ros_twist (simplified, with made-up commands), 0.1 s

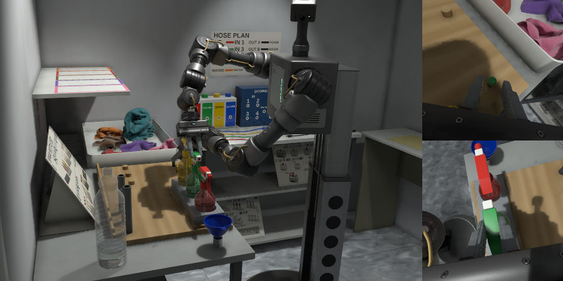R 461 193 218, -13 48 -87, 97 26 0, 21. L 536 -203 68, 60 -38 -70, -54 -84 0, 31. Base. Camera 511 1618 695, -7 -96 -29, -100 7 2

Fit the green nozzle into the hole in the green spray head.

right_twist: {linear: {x: 0.000, y: 0.000, z: 0.000}, angular: {x: 0.00, y: 0.00, z: 0.00}}
right_gripper: {position: 0.000}
left_twist: {linear: {x: 0.019, y: -0.019, z: -0.034}, angular: {x: 0.00, y: 0.00, z: 0.00}}
left_gripper: {position: 0.031}
cmd_vel: {linear: {x: 0.000, y: 0.000}, angular: {z: 0.00}}
